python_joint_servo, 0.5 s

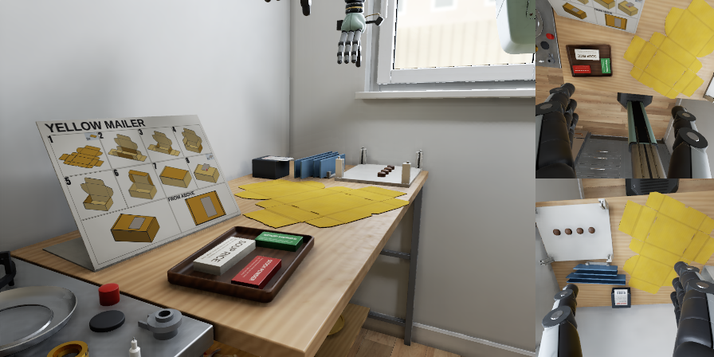R joints 131 46 -124 99 -84 27 47, 530 -317 1273, 0 0 -100, 0 100 0, 126, tips 0 -75 145, 23 74 147, 0 74 147, -23 74 147. L joints 137 31 -119 97 -84 38 -121, 525 198 1348, 0 0 -100, 0 -100 0, 126, tips 0 76 145, 23 -74 147, 0 -74 147, -23 -74 147. Torso joints 916. Base. Camera 184 984 1138, 45 -87 -20, -89 -46 -1
right.servo_j([2.295, 0.800, -2.159, 1.735, -1.462, 0.468, 0.815])
right.gripper.move(0.126)
right.move_thumb(0.000, -0.075, 0.145)
right.move_index(0.023, 0.074, 0.147)
right.move_middle(0.000, 0.074, 0.147)
right.move_ring(-0.023, 0.074, 0.147)
left.servo_j([2.387, 0.532, -2.071, 1.699, -1.463, 0.670, -2.117])
left.gripper.move(0.126)
left.move_thumb(0.000, 0.076, 0.145)
left.move_index(0.023, -0.074, 0.147)
left.move_middle(0.000, -0.074, 0.147)
left.move_ring(-0.023, -0.074, 0.147)
torso.move(0.916)
base.move(0.000, 0.000, 0.000)

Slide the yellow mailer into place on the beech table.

right.servo_j([2.298, 0.803, -2.158, 1.740, -1.464, 0.468, 0.816])
left.servo_j([2.390, 0.534, -2.069, 1.704, -1.464, 0.670, -2.114])
base.move(-0.024, -0.056, 0.152)
